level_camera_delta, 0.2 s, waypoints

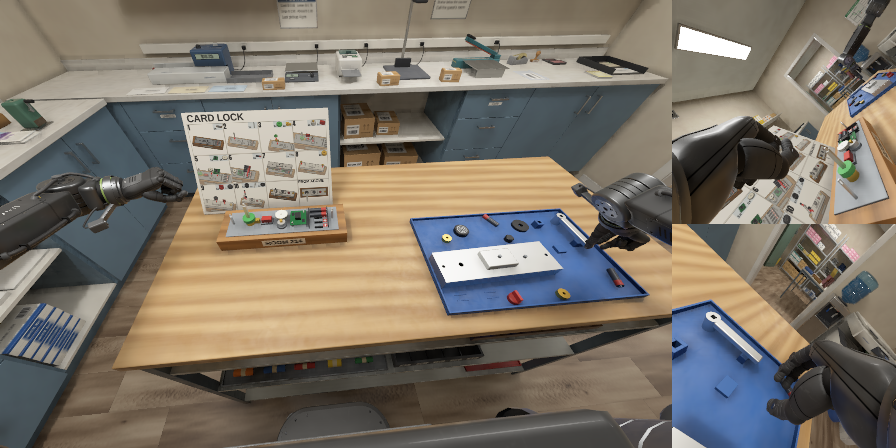R 631 455 342, 5 100 1, 99 -5 11, 20, tips 13 23 105, 20 56 105, 5 55 106, -8 34 56, -18 33 50. L -365 379 436, 59 73 34, -67 68 -30, 0, tips 29 -54 85, 17 -35 54, 4 -34 54, -8 -32 49, -19 -32 46. Base. Head -5 48. Camera 550, 0 74 67, 100 0 0

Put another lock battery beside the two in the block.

R553505478500522500499i500500500m500500500r500500499l500500500 L500500500t500499500i500500500m500500500r500500501l500501500 B500500500
